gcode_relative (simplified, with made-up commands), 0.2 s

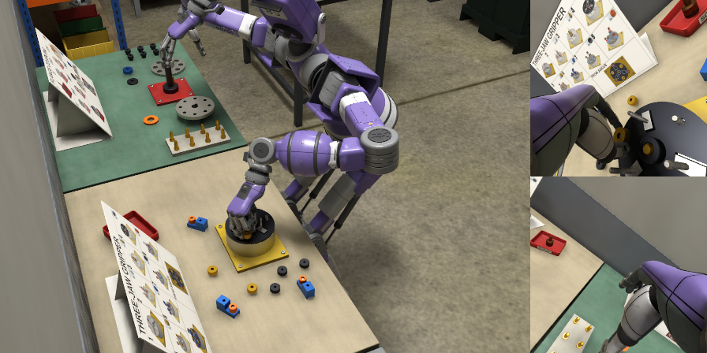R 422 -156 331, 0 0 -100, 100 0 0, 96, tips 15 -12 123, 21 106 124, 4 106 125, -13 107 122. L 471 397 92, -8 24 -97, -95 -30 0, 10, tips 14 -31 124, 16 -66 125, 7 -45 63, -10 -43 56. Base. Camera 888 1447 1211, -32 -70 -64, -90 43 -2

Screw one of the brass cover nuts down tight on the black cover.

T2 G91 G1 X-0.2 Y0.7 Z-0.2 A0.2 B-0.1 C-21.4 S0.0
